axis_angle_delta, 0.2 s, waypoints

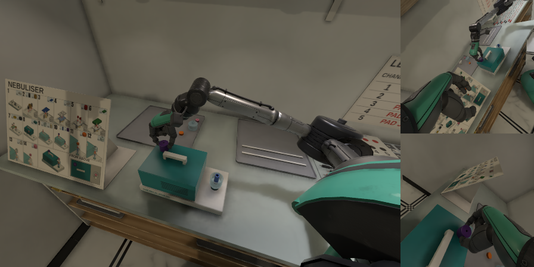R 496 -145 959, -1 1 -100, 72 69 1, 14, tips 16 27 124, 16 68 125, 6 45 63, -10 43 56, -22 42 51. L 494 194 1178, -2 0 -100, -31 95 1, 38, tips 15 -20 124, 24 -73 125, 6 -73 125, -10 -40 66, -22 -39 59. Base. Head -31 33. Camera 131 -45 1308, 65 -43 -63, -50 -86 6

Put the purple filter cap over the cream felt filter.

right position: 0.0 0.0 0.0; rotation: -0.97 0.13 -0.21 0.7; gripper: 2.4; thumb: 0.0 -1.0 0.0; index: 0.0 0.9 0.0; middle: 0.0 -0.1 0.4; ring: 0.0 -0.2 0.2; little: 0.0 -0.1 0.1
left position: 0.0 0.0 0.0; rotation: 0.40 -0.33 0.86 0.7; gripper: 3.8; thumb: 0.1 0.0 0.0; index: 0.0 0.0 0.0; ring: 0.0 0.0 0.0; little: 0.0 0.0 -0.1
base: 0.0 0.0 0.0
